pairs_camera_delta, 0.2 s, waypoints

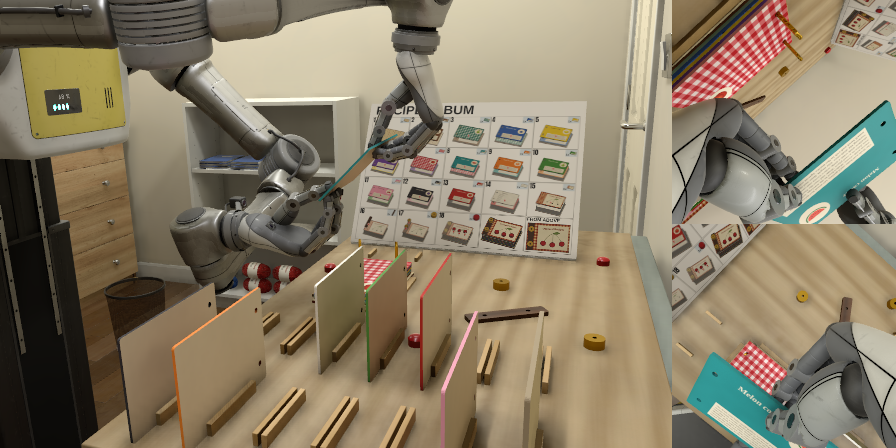R 67 -115 909, -63 64 44, 72 69 3, 0, tips 17 42 134, 25 56 136, 7 56 134, -12 54 131. L -9 -44 916, 63 -64 -44, -72 -69 -5, 0, tips 17 -42 134, 25 -57 136, 6 -56 134, -12 -54 132. Base. Camera 1198, -4 -97 -25

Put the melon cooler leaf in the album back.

R: position x=+0 y=+0 z=+0 thumb thumb_x=+0 thumb_y=-1 thumb_z=+0 index index_x=+0 index_y=+1 index_z=+0 middle middle_x=+0 middle_y=+1 middle_z=+0 ring ring_x=+0 ring_y=+1 ring_z=+0 | L: position x=+0 y=+0 z=+0 thumb thumb_x=+2 thumb_y=-17 thumb_z=-6 index index_x=-3 index_y=+13 index_z=-5 middle middle_x=+0 middle_y=+2 middle_z=-1 ring ring_x=+0 ring_y=+4 ring_z=-2 | base forward=+0 left=+0 turn_left=+0.0
